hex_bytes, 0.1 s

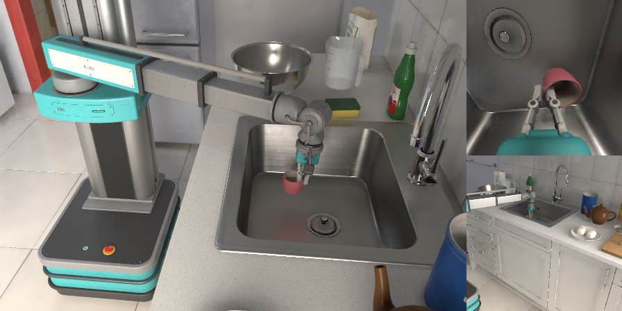R 182 705 891, -8 100 -1, -99 -8 10, 4. Camera 1537, 0 57 82, 100 1 0

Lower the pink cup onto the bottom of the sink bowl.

7FE7F5888800800800FF3
